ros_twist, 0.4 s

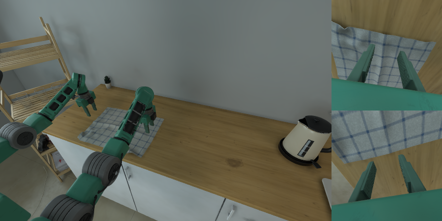R 678 -211 952, 5 0 -100, 100 1 5, 50. L 679 209 951, 4 0 -100, 100 0 4, 50. Base. Camera 73 -570 1655, 71 30 -63, 37 -93 -3

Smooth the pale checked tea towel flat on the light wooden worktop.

right_twist: {linear: {x: -0.096, y: 0.005, z: -0.062}, angular: {x: 0.00, y: 0.04, z: -0.02}}
right_gripper: {position: 0.053}
left_twist: {linear: {x: -0.119, y: -0.001, z: -0.062}, angular: {x: 0.00, y: 0.04, z: 0.00}}
left_gripper: {position: 0.050}
cmd_vel: {linear: {x: 0.000, y: 0.000}, angular: {z: 0.000}}
